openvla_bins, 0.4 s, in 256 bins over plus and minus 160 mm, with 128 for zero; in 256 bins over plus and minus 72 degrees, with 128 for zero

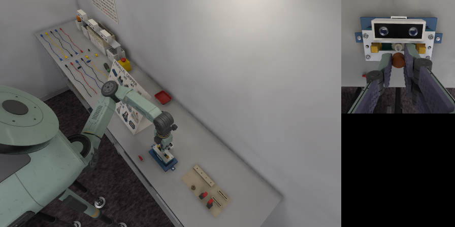R -40 180 1054, -4 59 81, 65 63 -43, 15. Base. Camera 1094, 3 -59 -81

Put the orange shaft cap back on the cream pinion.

128 132 134 128 129 129 0 128 128 128
